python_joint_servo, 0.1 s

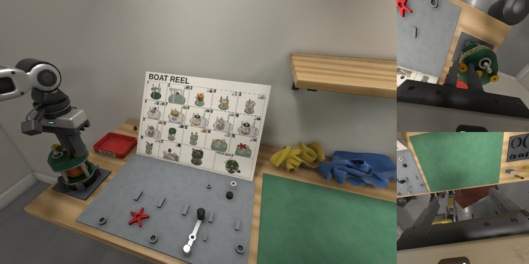R joints 131 64 -98 100 -66 115 -140, 370 -330 363, 0 0 -100, 0 -100 0, 110. L joints 106 72 -110 90 95 -85 -159, 437 434 134, 0 0 -100, -6 100 0, 19. Torso joints 418. Base. Head 13 36. Camera 125 20 481, 79 18 -58, 23 -97 0
right.servo_j([2.291, 1.123, -1.705, 1.751, -1.151, 2.014, -2.440])
right.gripper.move(0.110)
left.servo_j([1.843, 1.258, -1.924, 1.575, 1.655, -1.479, -2.784])
left.gripper.move(0.019)
torso.move(0.418)
base.move(0.000, 0.000, 0.000)
head.move(0.229, 0.621)

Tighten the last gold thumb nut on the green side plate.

right.servo_j([2.289, 1.124, -1.706, 1.753, -1.152, 2.012, -2.439])
left.servo_j([1.843, 1.257, -1.928, 1.574, 1.655, -1.476, -2.897])
left.gripper.move(0.000)
